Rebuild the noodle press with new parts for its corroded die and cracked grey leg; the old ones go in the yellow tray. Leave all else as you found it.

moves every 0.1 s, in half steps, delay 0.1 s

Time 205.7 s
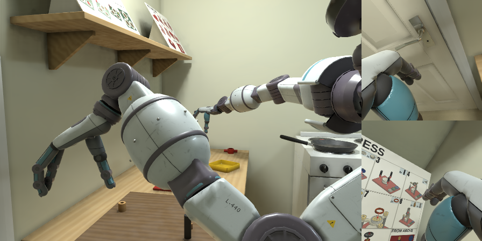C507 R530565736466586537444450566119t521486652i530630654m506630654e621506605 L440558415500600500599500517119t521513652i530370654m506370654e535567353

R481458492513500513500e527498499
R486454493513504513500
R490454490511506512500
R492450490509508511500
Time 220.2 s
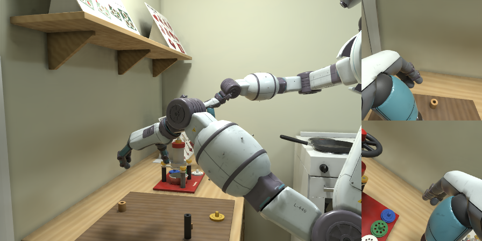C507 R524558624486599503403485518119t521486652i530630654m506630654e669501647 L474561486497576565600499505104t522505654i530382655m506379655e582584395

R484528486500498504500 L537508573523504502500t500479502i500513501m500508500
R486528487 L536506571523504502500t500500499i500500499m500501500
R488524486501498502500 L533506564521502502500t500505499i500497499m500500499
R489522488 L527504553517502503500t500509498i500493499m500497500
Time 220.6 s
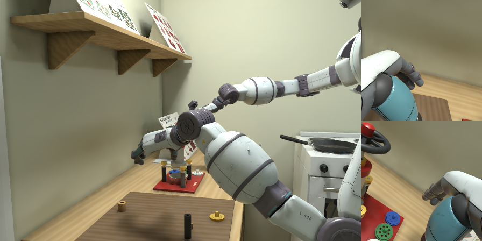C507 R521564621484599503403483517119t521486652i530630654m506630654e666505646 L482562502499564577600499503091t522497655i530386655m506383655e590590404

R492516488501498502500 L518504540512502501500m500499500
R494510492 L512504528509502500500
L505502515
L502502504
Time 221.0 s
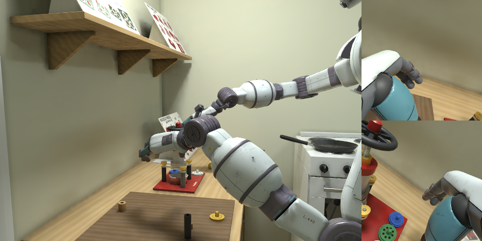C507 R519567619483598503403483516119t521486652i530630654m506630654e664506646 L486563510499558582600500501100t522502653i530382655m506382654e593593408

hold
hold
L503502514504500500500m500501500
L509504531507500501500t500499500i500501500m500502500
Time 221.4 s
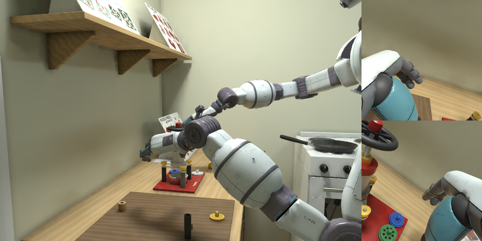C507 R519567619483598503403483516119t521486652i530630654m506630654e665506646 L486563510499557582600500501100t522502653i530382655m506382654e594593409

L517508550511500499500t500495501i500503501
L520508562513500500500t500499500i500501500
L521510568514498502500t500495500i500503500m500502500
L523512567514498502500t500488501i500508501m500504500e523512531
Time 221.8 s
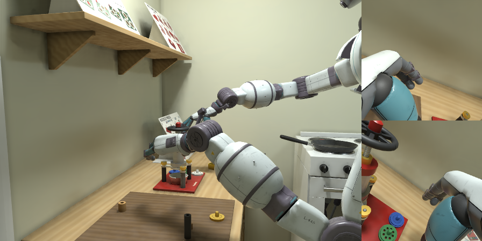C507 R519567619483598503403483516119t521486652i530630654m506630654e665506646 L489564521499550586600500501095t522500654i530384655m506383654e599596418

L522512565515500499500t499500500i500501500m500502500e504502498
L520512562515500499500t500496500i500503500m500503500e500500496
L518512562516500501500t500505499i500498499m499500500e498500501
L518516567514500502500m500501500e501502511
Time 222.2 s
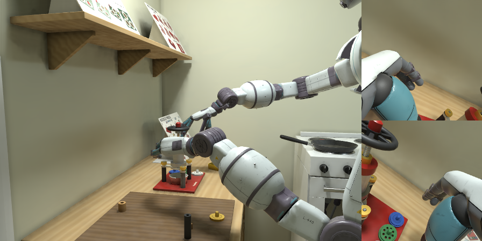C507 R519567619483598503403483516119t521486652i530630654m506630654e664506646 L493566535499541591600500502086t522494654i530389655m506387654e599597419

L514516567512500501500t500503500e490498512
L510516567e488496520
L506520564t500499500i500501500e478494518
L503520563502500499500t500500499m500501500e477494525
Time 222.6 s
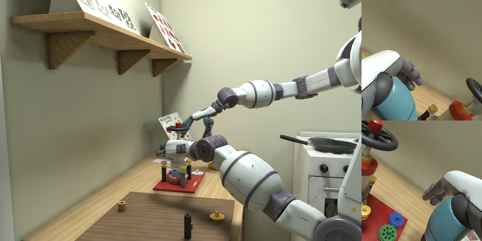C507 R519567619483598503403483516119t521486652i530630654m506630654e665506646 L496569548499535594600500501090t521497654i530387655m506387654e598596421

L501524564t500498500i500503500e473492523
L501524567t500490501i500508501m500505500e465488520
L501526567t500499500i500501500m500501500e460484518
L501524563t500501500m500501500e472488528
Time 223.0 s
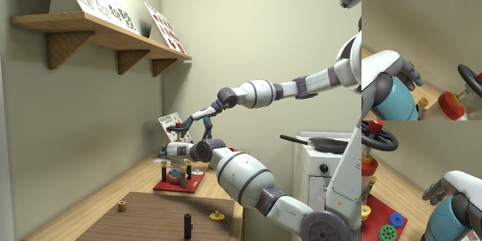C507 R519567619483598503403483516119t521486652i530630654m506630654e664506646 L497575564499534594600500501080t522491654i530393655m506390654e589593427

L500516556m500499500e489496539
L501518547e501500542
L499512534e504502534
L498506521e502500521
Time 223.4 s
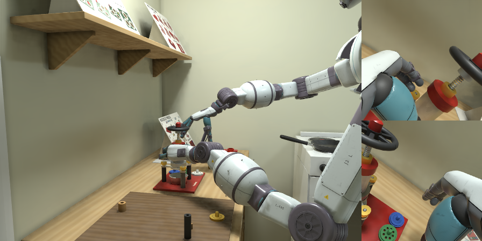C507 R519567619483598503403483516119t521486652i530630654m506630654e665506646 L497579575499534594600500501084t521494654i530390655m506390654e588593435

L501506511e503500510
Le502500504
hold
L499502498
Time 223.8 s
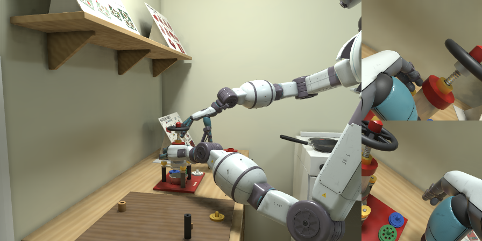C507 R519567619483598503403482516119t521486652i530630654m506630654e665506646 L496579577499534594600500501084t521494654i530390655m506390654e588593436

hold
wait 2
L497500499
hold
hold
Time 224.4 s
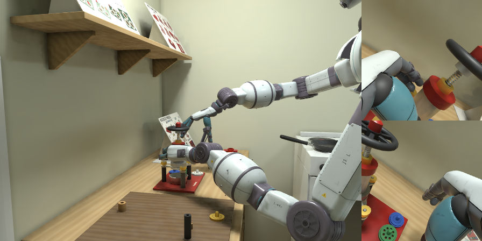C507 R519567619483598503403483516119t521486652i530630654m506630654e665506646 L496579577499534594600500501084t521494654i530390655m506390654e588593436

hold
L504500503t500498500i500504500m500503500
L507498505t500497500i500505500m500505500
Li500505500m500505500
Lt500497500i500505500m500505500
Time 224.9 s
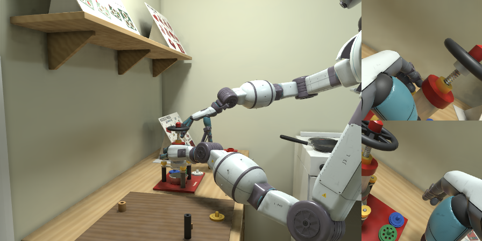C507 R519567619483598503403483516119t521486652i530630654m506630654e665506646 L497579578499534594600500501078t522492654i530394655m506394655e588593437

L500502500t500497500i500505500m500505500
Li500505500m500505500
Lt500497500i500505500m500505500
Lt500497500i500505500m500505500
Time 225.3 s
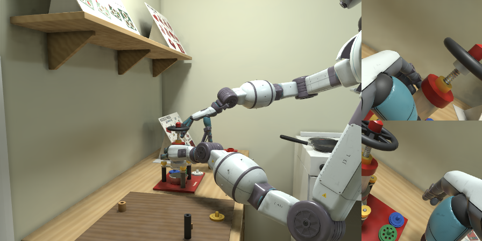C507 R519567619483598503403483516119t521486652i530630654m506630654e665506646 L497579578499534594600500501070t522489654i530400655m506399655e588593437

Lt500497500i500505500m500505500
Lt500496500i500505500m500505500
Lt500496500i500505500m500505500
Lt500496500i500505500m500505500
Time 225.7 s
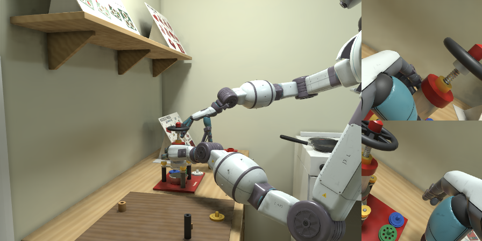C507 R519567619483598503403483516119t521486652i530630654m506630654e665506646 L497579578499534594600500501058t522485654i530407655m506406655e588593437

Lt500495500i500505500m500505500
Lt500495500i500501500m500501500
Lt500495500i500499500
Lt500494500i500499500
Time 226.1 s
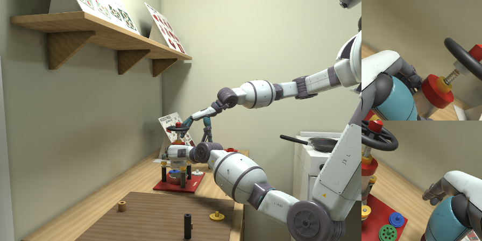C507 R519567619483598503403483516119t521486652i530630654m506630654e665506646 L497579578499534594600500501050t522479654i530409655m506409655e588593437

Lt500495500
Lt500494500
Lt499494500
Lt500488498i500509499m500505499
Lt502476493i500517496m500510497
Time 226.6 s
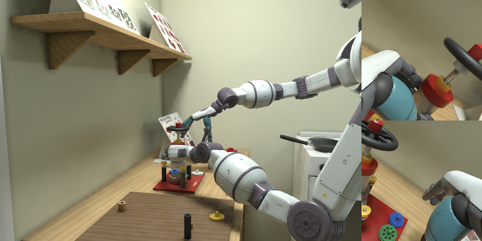C507 R519567619483598503403483516119t521486652i530630654m506630654e665506646 L497579578499534594600500501043t522473653i530410654m506409654e588593437

Lt503466489i500524494m500513496
hold
Lt503465489i499523494m500513496
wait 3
L500498500
hold
L500496500
hold
L498494501
L500492500
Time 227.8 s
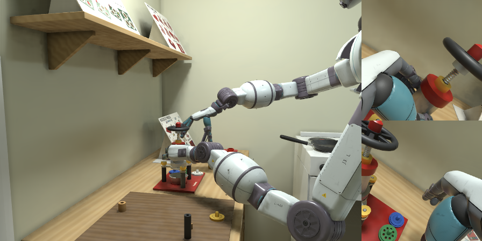C507 R519567619483598503403483516119t521486652i530630654m506630654e665506646 L497579578499534594600500501042t521472653i529410654m505410654e588593437

L500490500
hold
L500488500501500502500
L500500500
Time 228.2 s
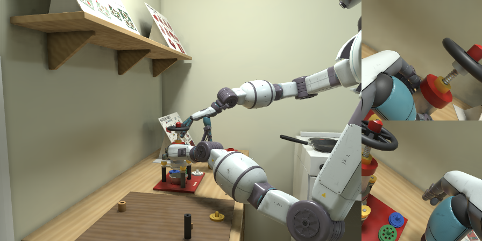C507 R519567619483598503403483516119t521486652i530630654m506630654e665506646 L497579578499535594600499502042t520472653i528411654m505410654e588593437

hold
hold
L500498500500500500500
hold
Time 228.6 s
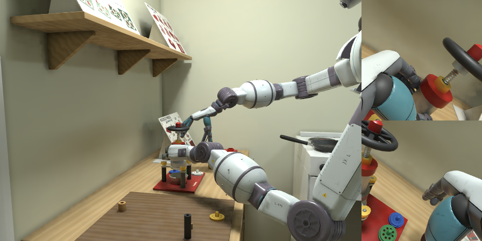C507 R519567619483598503403483516119t521486652i530630654m506630654e665506646 L497579578499534594600500502042t520472653i529410654m505410654e589593437

hold
L501498502501494502500e514506511
L503498501501488502500e528510519
L503498501500486500500e532512524
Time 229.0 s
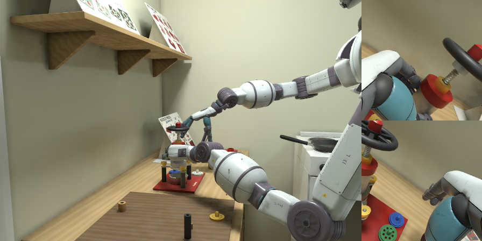C507 R519567619483598503403483516119t521486652i530630654m506630654e665506646 L497579578496534594600500504042t520473653i529411654m505410654e591594439

L503498501500486500500e533510526
L504498500500484500500e533510526
L504498500500484500500e531508525
L503498501501486502500t506465489e529508526
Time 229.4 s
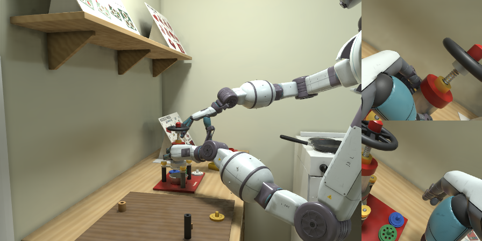C507 R519567619483598503403483516119t521486652i530630654m506630654e665506646 L497579578488534593599500513042t520473653i529411654m505410654e596595443

L503498501501486502500e529506526
L503498501500484500500e526504525
L503498501500484500500e524504526
L503498501500486500500e523504524
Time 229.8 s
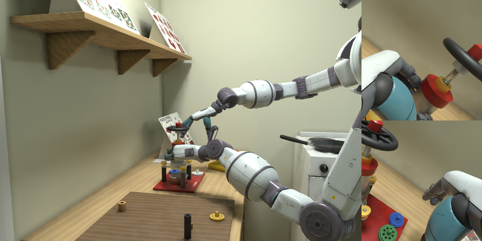C507 R519567619483598503403483516119t521486652i530630654m506630654e665506646 L497579578476534591597500525042t521473653i529411654m505410654e603597449

L503498501500486500500e522502525
L503498501500486500500e519500524
L503498501500486500500e516500523
L503498501500486500500e515500521
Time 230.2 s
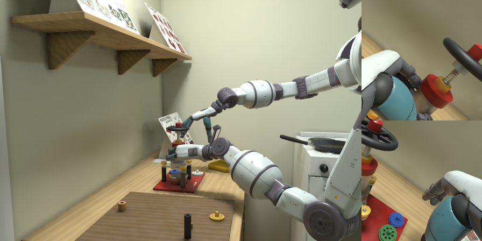C507 R519567619483598503403483516119t521486652i530630654m506630654e665506646 L497579578468534589594500534042t521473653i529411654m505410654e606597452

L503498501500486500500e512498519
L503496501500490500500e506498512
hold
L500498500
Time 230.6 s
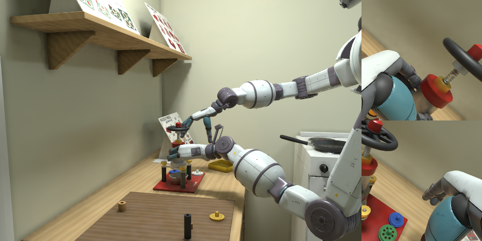C507 R519567619483598503403483516119t521486652i530630654m506630654e664506646 L498579578460534585591500542042t521473653i529411654m505410654e609597456

hold
hold
L500496500
Le487498491
L500494500e477498485
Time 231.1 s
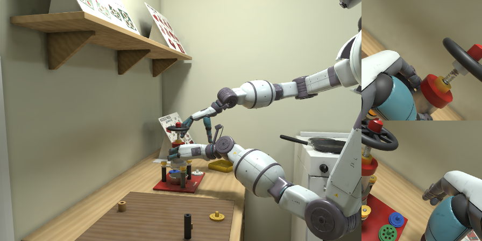C507 R519567619483598503403483516119t521486652i530630654m506630654e665506646 L498579578460534585591500542042t521473653i529411654m505410654e609597456

L500492500e476498483
Le477496485
Le476494483
L502490499e474494484
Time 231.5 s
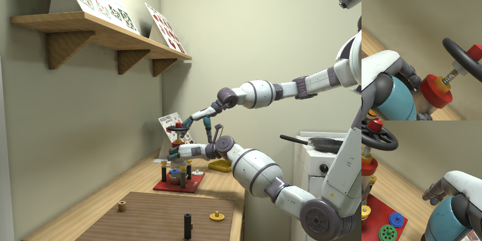C507 R519567619483598503403483516119t521486652i530630654m506630654e665506646 L497579578460534585591500542042t520473653i528411654m505410654e603596452

Le474496484
R502498499 L502500499e504500503
Le513502509
L502498499
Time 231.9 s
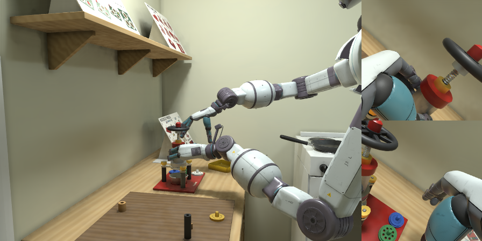C507 R519567619483598503403482515119t521486652i530630654m506630654e665506646 L497579578460534585591500542042t520473653i528411654m505410654e602596451

hold
hold
hold
L503498501500492500500e500498509
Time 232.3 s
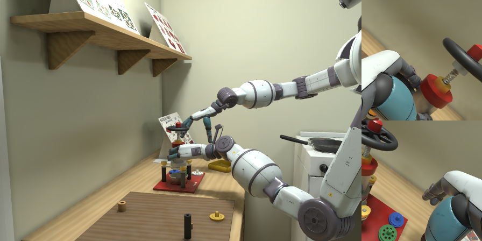C507 R519567619483598503403483516119t521486652i530630654m506630654e665506646 L497579578460534585591500542042t521473653i529411654m505410654e602596451

L504498500500482500500e497496515
L505498502500478500500e491494518
L504496503500478500500e484492517
L504498503500478500500e480488519
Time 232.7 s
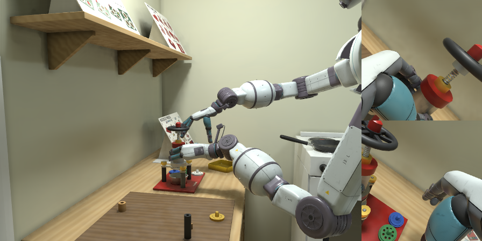C507 R519567620483598503403483516119t521486652i530630654m506630654e665506646 L498579578450534580585500553042t521473653i529411654m505410654e601596453

L504498503500478500500e477486521
L505498504500478500500e473486523
L505498504500478500500e472486524
L505496504500478500500e470482524
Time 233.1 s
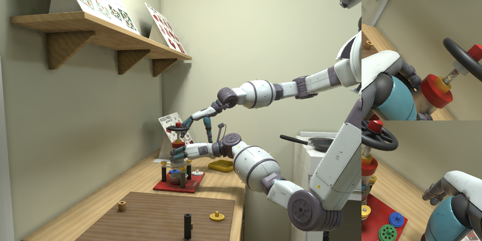C507 R519567619483598503403483516119t521486652i530630654m506630654e665506646 L498579579436534570574500567042t521473653i529411654m505410654e595592458

L505496504499478498500e469480527
L505496504499478498500e470478529
L505496504500478500500e470478529
L505496504500478500500e469476532
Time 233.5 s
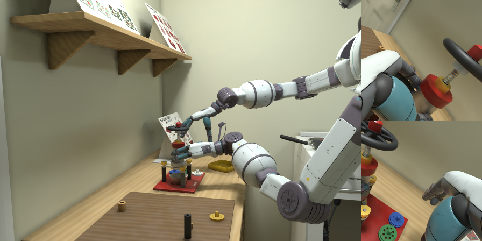C507 R519567619483598503403483516119t521486652i530630654m506630654e665506646 L498579579426533558562500578042t521472653i529411654m505410654e589588464

L505498504499478498500e470474533
L505496504499478498500e471472535
L505496504499478498500e471470535
L505498504500478500500e472468537
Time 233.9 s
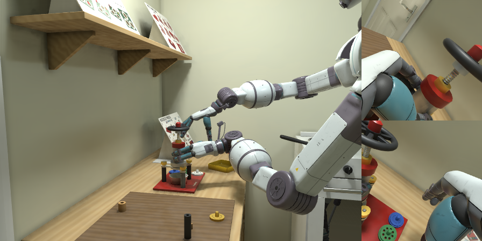C507 R519567619483598503403483516119t521486652i530630654m506630654e665506646 L498579579418534546549500587042t521472653i529410654m505410654e582582471

L505498504500478500500e474468538
L505496504499478498500e475466540
L505496504499480498500e477468539
L504496503501488497500e486478525
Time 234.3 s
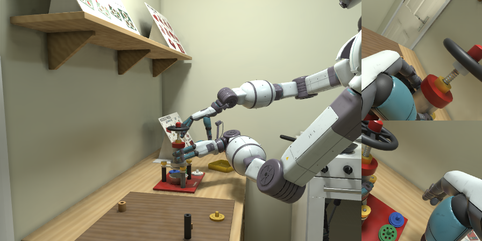C507 R519567619483598503403483516119t521486652i530630654m506630654e665506646 L498579579411533532534500594042t521472653i529410654m505410654e577576479

hold
hold
L503496501500500500500
hold
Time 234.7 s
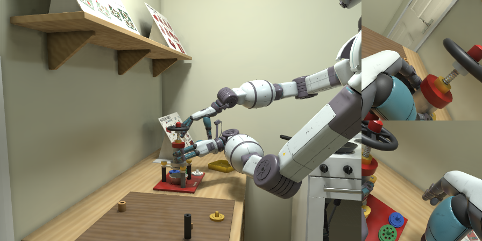C507 R519567619483598503403483516119t521486652i530630654m506630654e665506646 L498579579411534531533500595042t521472653i529410654m505410654e576574480

hold
hold
Le490494498
L502494499e482490496
L502492499e480488497
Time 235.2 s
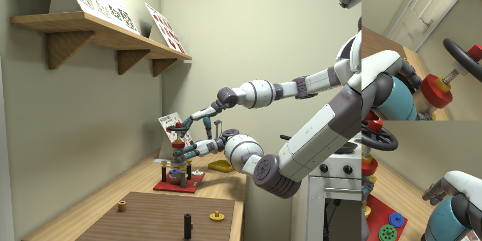C507 R519567619483598503403483516119t521486652i530630654m506630654e665506646 L498579579411534531532500595042t521472653i529410654m505410654e574573480

Le481488498
hold
L502492499e483488497
L503490501e479486498
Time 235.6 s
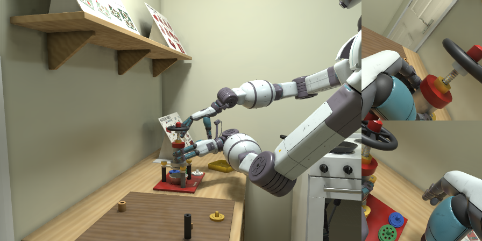C507 R519567619483598503403483516119t521486652i530630654m506630654e665506646 L498579579411534531532500595042t520472653i528410654m505410654e571571479

Le479486499
L503488501t505465489i501523494e481486498
Le481484498
L503486501
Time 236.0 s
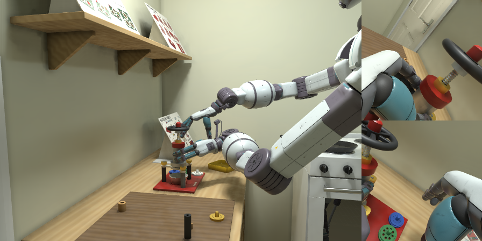C507 R519567620483598503403483516119t521486652i530630654m506630654e665506646 L498578579411534531532499595042t519472653i528410654m505410654e568569479

Le482484500
L503486501
L503484501e479482499
Le478482500
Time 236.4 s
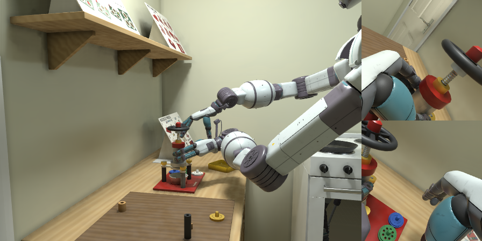C507 R519567620483598503403483516119t521486652i530630654m506630654e665506646 L498578579411534531532499595042t518472653i528410654m505409654e564566478

Le479480499
L504498498500500500500e503502501
hold
L504496498498500501500
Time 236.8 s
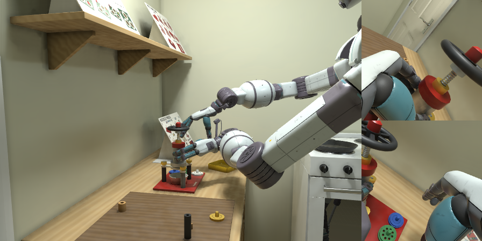C507 R519567620483598503403483516119t521486652i530630654m506630654e665506646 L498578579411534531532498595042t517472653i528410654m505409654e563565478

hold
hold
hold
L503500501498500501500t505472492i501519495m501511497
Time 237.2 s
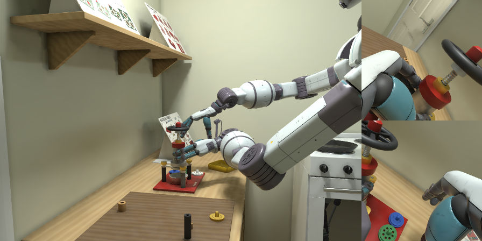C507 R519567619483598503403483516119t521486652i530630654m506630654e665506646 L498578579411534531532499595042t518472653i529410654m505409654e564566478

L503502501t502489498i500507499m500504499e492492502
L503502501t499500500i499500500m499500500e489490501
Lt499501500i499500500m499500500
Li500500499m500499500
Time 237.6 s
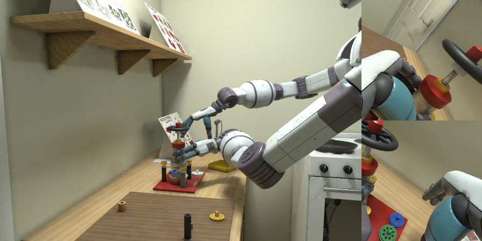C507 R519567619483598503403483516119t521486652i530630654m506630654e665506646 L498578579411534531532500595045t518474653i528408655m505408655e562564479

Lt500501500i501500500
L500502500t500502500i500498500m500498500
R500496500 Lt501508500i500494500m500494500
Lt502510500i500490500m501490499
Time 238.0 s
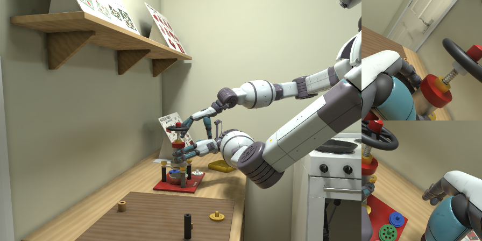C507 R519567619483598503403483516119t521486652i530630654m506630654e665506646 L498579579411534531532500595049t518475653i529406655m505406655e563565479

Lt502511500i501490500m501490499
Lt502508500i501493500m500493500
Li501498500m500498500
L500498500
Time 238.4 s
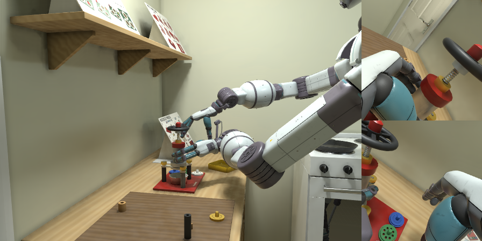C507 R519567619483598503403483516119t521486652i530630654m506630654e665506646 L498579579411534531532500595071t520487653i530396655m506395654e563565479

L500496500m500501500
hold
hold
hold
L498502496500508500500e485498479
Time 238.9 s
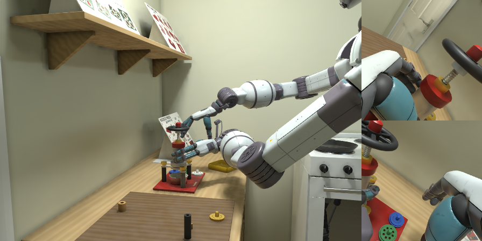C507 R519567619483598503403483516119t521486652i530630654m506630654e665506646 L498578579411534530532500595073t521489653i530395655m506395654e562565479

L498504492500518500500e484510455
L497504490500528500500e496530435
L498502492500536500500e511546425
L495498491500538500500e509542417
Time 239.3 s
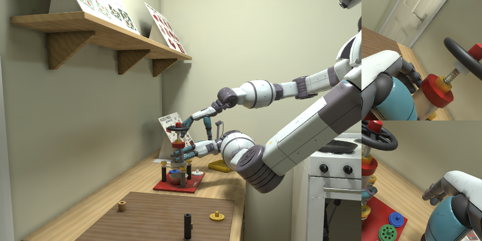C507 R519567619483598503403483516119t521486652i530630654m506630654e665506646 L498579579415534541543500590073t521489653i530396655m506395654e561567471

L495498491501538502500
L495498494501540502500
L495500494501540502500
L495500494501540502500
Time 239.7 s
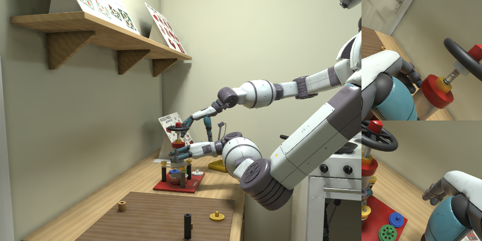C507 R520567619483598503403482516119t521486652i530630654m506630654e665506646 L498579578430535562566500575073t521489653i530396655m506395654e560573454

L495500494500540500500e495506420
L495500494500540500500e515520425
L495500494502540499500e507512427
L495500494503540501500e483490428
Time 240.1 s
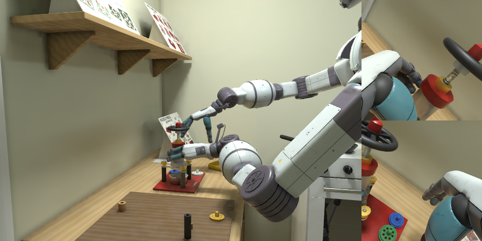C507 R519567619483598503403483516119t521486652i530630654m506630654e665506646 L498579578453535581586500551073t521489653i530396655m506395654e558574434

L491498496501538502500e467470431
L491500496500540500500e461462437
L489500497500540500500e459456442
L492502497502540499500e459452447
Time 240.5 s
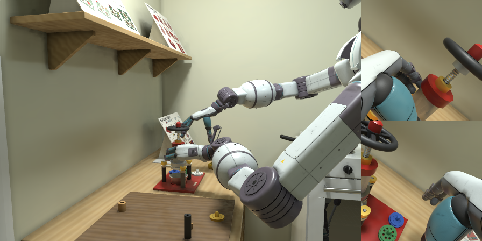C507 R519567619483598503403482516119t521486652i530630654m506630654e665506646 L497579578473534590596501528073t521489653i530396655m506395654e553569425

L490498498500540500500
L490500498499540498500
L490502498499540498500
L490500498500540500500
